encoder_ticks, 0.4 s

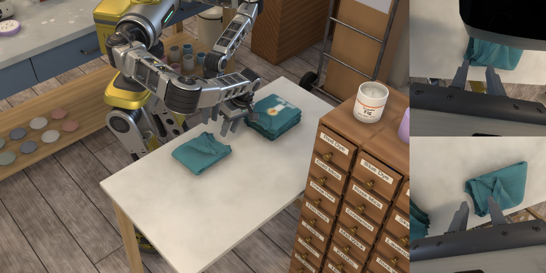R joints 94 37 -113 105 -82 82 97, 367 -172 95, -25 -13 -96, -50 -83 24, 37. L joints 88 -1 -107 103 -99 59 -104, 289 -132 95, -3 -27 -96, -50 -83 25, 33. Torso joints 437. Base. Camera 643 -1244 1139, -23 68 -70, 95 30 -2
3115,2468,760,3239,1120,2978,3154,37,3051,2035,835,3218,925,2716,863,33,437,0,0,2048

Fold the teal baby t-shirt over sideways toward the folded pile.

3114,2468,760,3238,1120,2978,3154,33,3051,2035,835,3217,926,2716,862,33,437,0,0,2048
